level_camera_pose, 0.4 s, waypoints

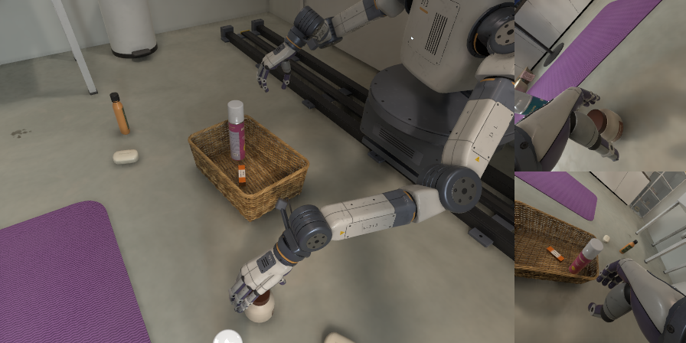R 56 575 1054, 0 100 0, -98 0 -22, 44, tips 15 17 124, 21 76 125, 4 76 125, -13 77 122, -28 79 109. L 0 749 422, 1 100 0, 94 -1 34, 96, tips 15 12 123, 21 -106 124, 4 -106 125, -13 -107 122, -28 -104 102. Base. Camera 817, 0 67 74, 100 0 0
R514644514500600500402500478044t500500500i500500500m500500500r500500500l500500500 L500687356501600500594499534096t500500500i500500500m500500500r500500500l500500500 B500500500

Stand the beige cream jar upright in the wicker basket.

Ri500501500 L500696355500600500594500534096
